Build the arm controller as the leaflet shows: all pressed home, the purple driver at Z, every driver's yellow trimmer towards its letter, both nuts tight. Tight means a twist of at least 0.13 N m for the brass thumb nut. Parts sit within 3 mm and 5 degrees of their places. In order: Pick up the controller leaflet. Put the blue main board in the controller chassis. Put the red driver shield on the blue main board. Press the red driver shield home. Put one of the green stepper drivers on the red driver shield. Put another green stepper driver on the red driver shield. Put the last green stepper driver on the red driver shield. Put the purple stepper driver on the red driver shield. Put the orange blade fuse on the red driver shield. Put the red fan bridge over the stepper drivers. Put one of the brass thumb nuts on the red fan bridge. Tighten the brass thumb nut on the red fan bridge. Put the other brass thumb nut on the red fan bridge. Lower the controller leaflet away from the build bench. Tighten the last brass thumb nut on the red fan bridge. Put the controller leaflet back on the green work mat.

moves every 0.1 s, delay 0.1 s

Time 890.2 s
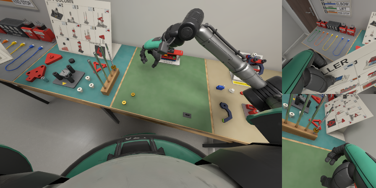C561 R506582334497600502416496555036t515522624i523572625m506573625r490540566l479539560e599564285 L336498294527596510567489427000t515465624i520452625m505452623r487452623l472451609e373517234 E494556

R463509452500473501500
R466514456500473501500
R471522463500475501500
R482538478500479500500
R492550491499483500500
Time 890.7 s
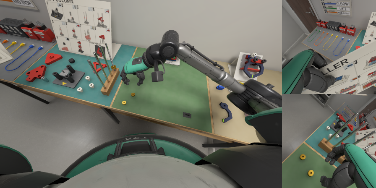C561 R490593314496600501401496511036t515521624i523573625m506573625r490540566l479539560e592571286 L336498294527596510567489427000t515465624i520452625m505452623r487452623l472451609e373517234 E494556

R498542498499489501500
R501525500500494501500
R502510501
R501503500500499500500
R500500500 Lr501502498
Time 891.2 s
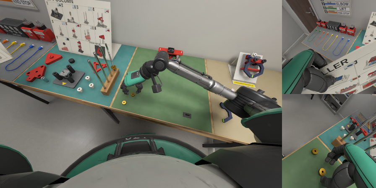C561 R489606313495600500400495499036t515521624i523573625m506573625r490540566l479539560e591574283 L336498294527596510567489427000t515465624i520452625m505452623r487452623l472451609e373517234 E494556

hold
hold
hold
R501504500
R502509500 Lr500501500
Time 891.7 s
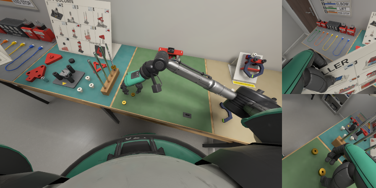C561 R489607313495600500400495499036t515521624i523573625m506573625r490540566l479539560e591574283 L336498294527596510567489427000t515465624i520452625m505452623r488452622l472451609e373517234 E494556

R502512500
R501512500
R500508500
R500505500
hold
